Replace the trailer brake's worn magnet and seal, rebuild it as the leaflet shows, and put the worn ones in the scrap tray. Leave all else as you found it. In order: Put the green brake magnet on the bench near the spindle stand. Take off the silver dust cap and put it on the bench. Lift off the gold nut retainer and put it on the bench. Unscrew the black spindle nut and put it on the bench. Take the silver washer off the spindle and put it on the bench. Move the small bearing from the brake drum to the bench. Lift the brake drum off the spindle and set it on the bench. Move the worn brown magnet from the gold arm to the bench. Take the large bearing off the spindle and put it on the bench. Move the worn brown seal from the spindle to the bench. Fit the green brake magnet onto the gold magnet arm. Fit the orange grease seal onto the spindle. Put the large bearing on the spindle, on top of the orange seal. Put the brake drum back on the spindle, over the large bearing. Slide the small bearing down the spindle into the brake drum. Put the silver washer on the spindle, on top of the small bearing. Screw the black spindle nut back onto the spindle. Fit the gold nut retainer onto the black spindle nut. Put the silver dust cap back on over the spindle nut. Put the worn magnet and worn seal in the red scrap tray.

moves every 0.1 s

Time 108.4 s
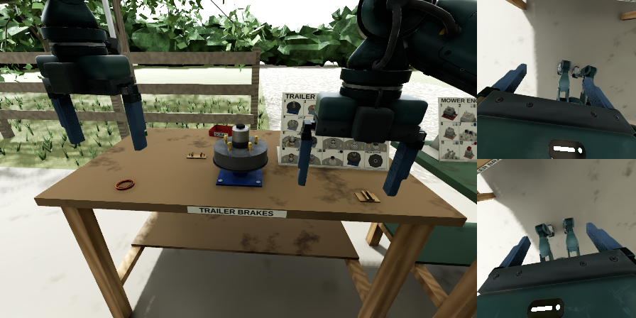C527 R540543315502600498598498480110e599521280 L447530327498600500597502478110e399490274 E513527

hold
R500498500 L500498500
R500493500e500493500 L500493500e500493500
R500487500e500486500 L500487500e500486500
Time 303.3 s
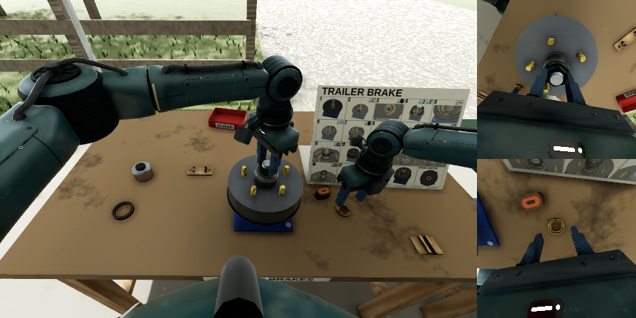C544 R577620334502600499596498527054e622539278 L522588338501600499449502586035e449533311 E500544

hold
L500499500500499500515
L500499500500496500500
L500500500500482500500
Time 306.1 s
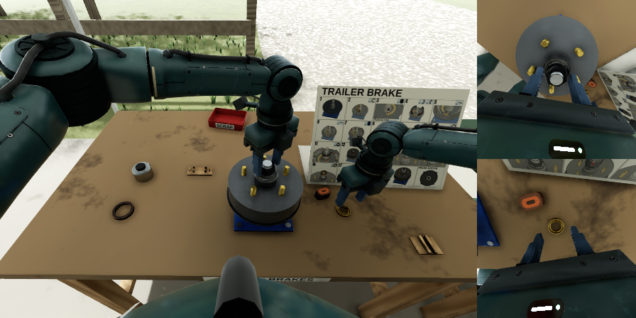C544 R577620334502600499596498527054e622539278 L520588335498600499580502560050e450525310 E500544

L500500500500457500500
L500500500500474500500
hold
hold
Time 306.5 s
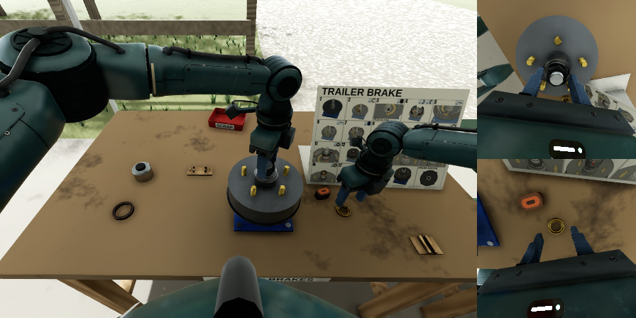C544 R577620334502600499596498527054e622539278 L521588335499600498549502587050e450523310 E500544

L500500501500500500500
hold
L500500500
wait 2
L499500499500501500475
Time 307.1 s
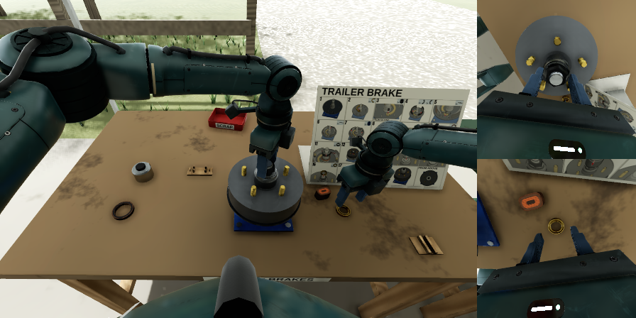C544 R577620334502600499596498527054e622539278 L521588335499600498549502587050e450523310 E500544

L499500498500502500500
hold
L500500499500503500500
L499500499500517500500
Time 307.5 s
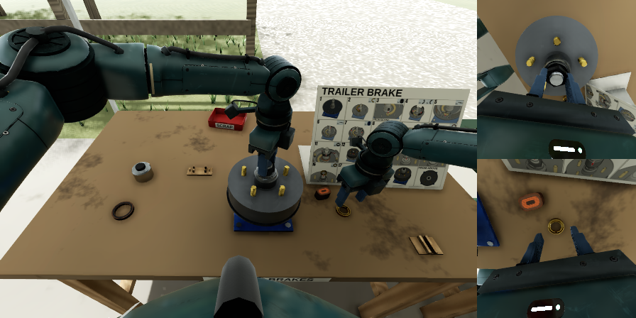C544 R577620334502600499596498527054e622539278 L521588335500600499552501586035e450523310 E500544

L500500499500534501500
L500500499500547501500e499504500
L499500499500553500500
L500500499500556500500e500504501
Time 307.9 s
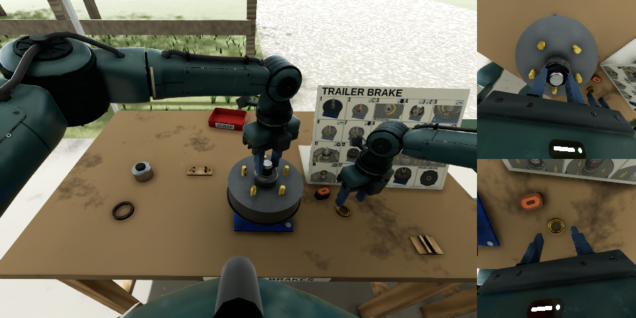C544 R577620334502600499596498527054e622539278 L519588335499600499588502548035e449525310 E500544

L500500499500556500500
L500500499500556500500
L500500499500556500500e501503501
L499500499500557500500
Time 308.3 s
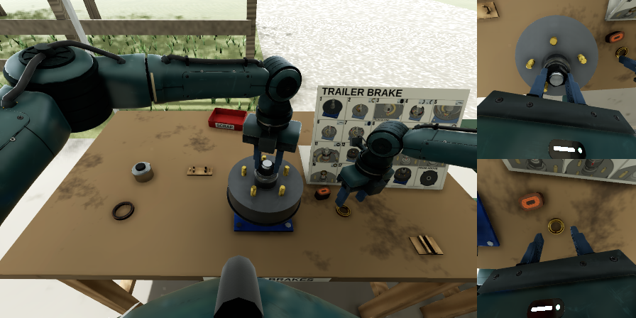C544 R577621334502600499596498527054e622539278 L517589335499600501591502459035e449527311 E500544

L499500499500557500500
L499500499500556500500
L499500499500556500500e499501500
L499500499500556500500
